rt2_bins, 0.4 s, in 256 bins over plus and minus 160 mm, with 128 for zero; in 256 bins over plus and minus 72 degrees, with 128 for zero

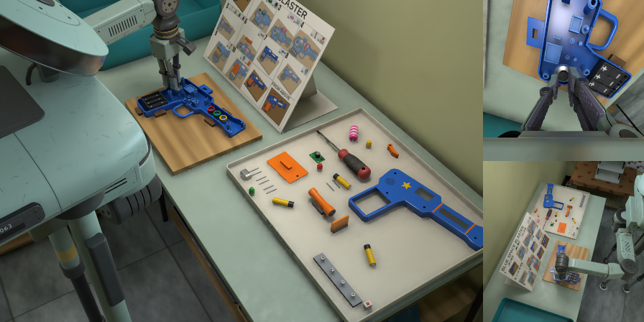R 581 385 61, 0 0 -100, -95 -31 0, 16. Base. Camera -41 -734 1004, 43 56 -71, 78 -62 -3

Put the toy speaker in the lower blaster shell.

0 127 127 126 128 128 128 240 128 128 128
